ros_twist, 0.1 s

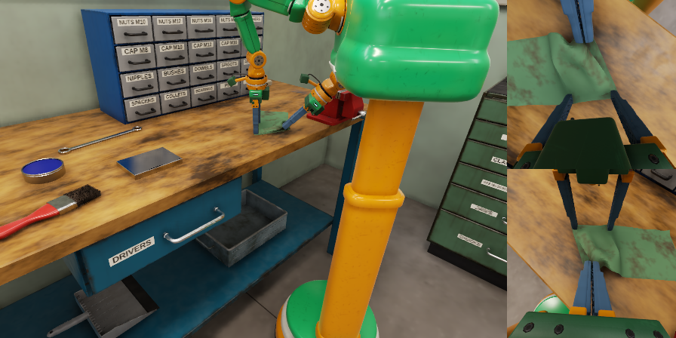R 205 220 907, 14 66 -74, 99 -14 6, 2. L 215 321 900, 12 -6 -99, -99 10 -13, 68. Camera -830 361 1293, 88 -3 -48, -1 -100 4

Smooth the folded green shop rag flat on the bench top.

right_twist: {linear: {x: 0.000, y: 0.000, z: 0.000}, angular: {x: 0.00, y: 0.00, z: 0.00}}
right_gripper: {position: 0.000}
left_twist: {linear: {x: 0.000, y: 0.000, z: 0.000}, angular: {x: 0.00, y: 0.00, z: 0.00}}
left_gripper: {position: 0.068}
